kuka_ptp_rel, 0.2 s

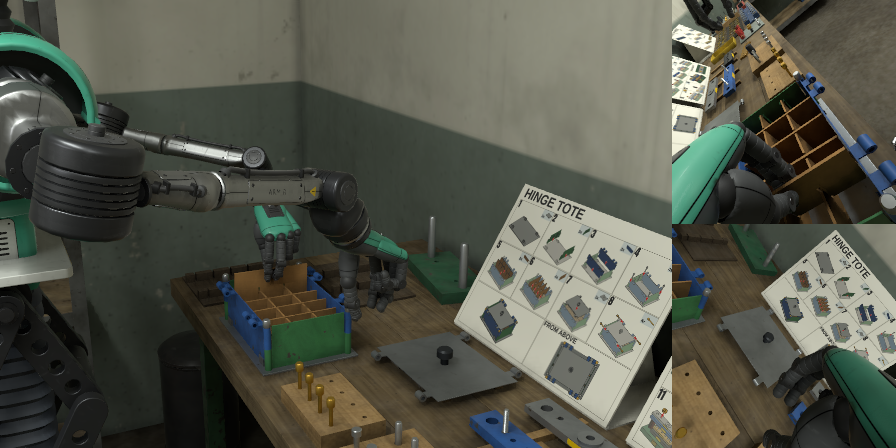R joints 46 87 -60 115 79 -41 4, 436 -329 202, 0 0 -100, 90 43 0, 31, tips 15 24 124, 24 70 125, 6 70 125, -10 40 66, -22 39 60. L joints 51 43 -68 85 100 -60 -63, 444 97 101, -4 -7 -100, -1 100 -7, 0, tips 14 -39 124, 23 -52 126, 6 -52 125, -10 -43 56, -22 -41 51. Torso joints 419. Base. Camera -39 -1276 664, 39 87 -31, 91 -41 0

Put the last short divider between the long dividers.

R: GRIP(31.2)
L: PTP_REL {A1 -1.20, A2 -1.18, A3 -0.25, A4 -2.13, A5 -0.50, A6 0.91, A7 -1.71}
